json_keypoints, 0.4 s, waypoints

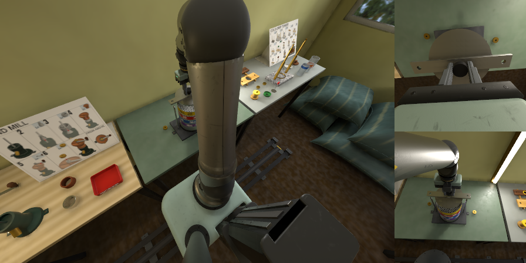R 464 -164 273, 0 0 -100, 0 -100 0, 32. Camera -10 110 731, 45 -31 -84, -57 -82 0
{"arm": {"points": [463.7, -164.0, 392.7, 464.1, -138.2, 272.7, 464.1, -189.8, 272.8]}}

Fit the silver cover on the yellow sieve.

{"arm": {"points": [453.5, -162.4, 381.3, 453.0, -141.5, 261.4, 453.4, -183.0, 261.3]}}
